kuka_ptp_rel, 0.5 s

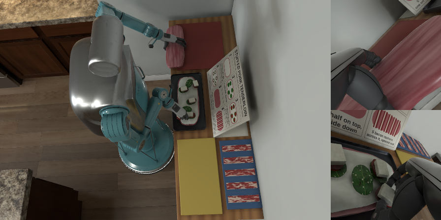R joints 3 1 -56 102 -38 -105 95, 305 -58 884, 6 1 -100, 68 -74 3, 17, tips 17 23 107, 18 66 107, 7 44 63. L joints -31 58 -8 96 -5 -1 57, 332 430 862, 27 -6 -96, -95 16 -28, 96, tips 16 21 118, 22 -111 121, 2 -106 122. Torso joints 451. Base. Camera 288 -636 2367, -4 39 -92, 99 -11 -9

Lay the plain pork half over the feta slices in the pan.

R: PTP_REL {A1 0.13, A2 1.10, A3 1.08, A4 0.86, A5 0.77, A6 0.53, A7 -0.76}
R: GRIP(2.1)
R: SET_thumb({thumb_x -0.4, thumb_y 1.6, thumb_z 0.0})
R: SET_index({index_x 0.1, index_y -1.5, index_z -0.1})
